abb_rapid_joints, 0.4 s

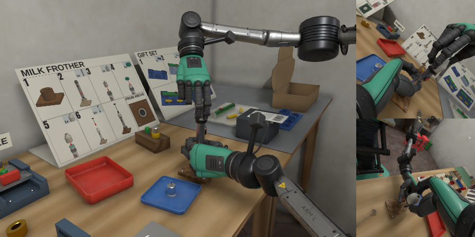R joints 85 5 -65 49 102 -97 -85, 530 32 170, 0 0 -100, -63 77 0, 26, tips 15 24 125, 25 66 126, 6 63 126, -10 43 56, -22 42 51. L joints 4 21 -33 111 -45 -28 145, 528 35 89, 63 -76 -17, -77 -64 -1, 16, tips 15 -31 124, 24 -62 125, 7 -62 125, -10 -43 56, -22 -42 51. Torso joints 240. Base. Camera 196 570 383, 56 -75 -34, -81 -59 -2
T_ROB_R: MoveAbsJ [85.0,5.3,-65.2,48.7,102.2,-97.4,-85.3], vmax, fine, tool0;
T_ROB_R: g_MoveTo 26.0;
T_ROB_R: Set_thumb [14.5,23.7,124.7];
T_ROB_R: Set_index [24.7,66.1,126.2];
T_ROB_R: Set_middle [6.1,63.3,125.8];
T_ROB_R: Set_ring [-9.8,43.0,55.7];
T_ROB_R: Set_little [-21.9,42.1,51.1];
T_ROB_L: MoveAbsJ [4.4,21.3,-33.2,111.2,-44.8,-28.4,144.8], vmax, fine, tool0;
T_ROB_L: g_MoveTo 16.1;
T_ROB_L: Set_thumb [15.0,-30.9,124.1];
T_ROB_L: Set_index [23.5,-61.7,124.7];
T_ROB_L: Set_middle [6.8,-62.2,124.8];
T_ROB_L: Set_ring [-10.0,-42.8,55.8];
T_ROB_L: Set_little [-21.9,-41.6,50.6];
Set_torso [240.4];
Set_base [0.0,0.0,0.0];

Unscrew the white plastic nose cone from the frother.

T_ROB_R: MoveAbsJ [84.9,5.5,-65.2,48.8,102.2,-97.5,-85.2], vmax, fine, tool0;
T_ROB_R: g_MoveTo 38.0;
T_ROB_R: Set_thumb [14.4,16.5,123.6];
T_ROB_R: Set_index [24.6,74.8,125.2];
T_ROB_R: Set_middle [6.1,75.1,124.9];
T_ROB_R: Set_ring [-9.8,41.0,59.7];
T_ROB_R: Set_little [-20.9,40.1,53.1];
T_ROB_L: MoveAbsJ [4.4,21.4,-33.1,111.1,-44.7,-28.4,144.8], vmax, fine, tool0;
T_ROB_L: g_MoveTo 1.1;
T_ROB_L: Set_thumb [20.2,-67.8,106.2];
T_ROB_L: Set_index [21.0,-45.5,118.0];
T_ROB_L: Set_middle [5.5,-45.4,116.5];
T_ROB_L: Set_ring [-10.1,-43.0,55.7];
T_ROB_L: Set_little [-21.4,-41.2,50.9];
